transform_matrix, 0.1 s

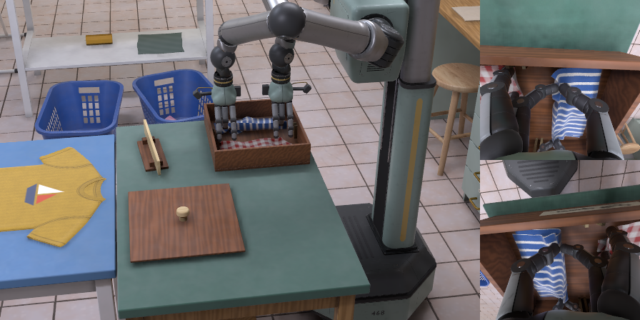R 350 131 43, 0 -2 -100, 1 100 -2, 0, tips 0 -8 143, 23 78 145, 0 7 142, -23 78 145. L 527 125 43, 0 -2 -100, -1 -100 2, 0, tips 0 7 142, 23 -78 145, 0 -9 142, -23 -78 145. Base. Camera 738 2257 1191, -10 -85 -51, -99 13 -1
right matrix: -1.000 0.012 0.004 0.350 0.012 1.000 -0.021 0.131 -0.004 -0.021 -1.000 0.043; gripper: 0.000; thumb: 0.000 -0.008 0.143; index: 0.023 0.078 0.145; middle: 0.000 0.007 0.142; ring: -0.023 0.078 0.145
left matrix: 1.000 -0.013 -0.004 0.527 -0.013 -1.000 -0.022 0.125 -0.004 0.022 -1.000 0.043; gripper: 0.000; thumb: 0.000 0.007 0.142; index: 0.023 -0.078 0.145; middle: 0.000 -0.009 0.142; ring: -0.023 -0.078 0.145
base: 0.000 0.000 0.000

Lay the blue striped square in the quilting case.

right matrix: -1.000 0.012 0.005 0.350 0.011 1.000 -0.017 0.140 -0.006 -0.017 -1.000 0.036; thumb: 0.000 0.017 0.127; middle: 0.000 -0.025 0.120
left matrix: 1.000 -0.013 -0.004 0.526 -0.013 -1.000 -0.020 0.133 -0.004 0.020 -1.000 0.036; thumb: 0.000 -0.018 0.126; middle: 0.000 0.024 0.120
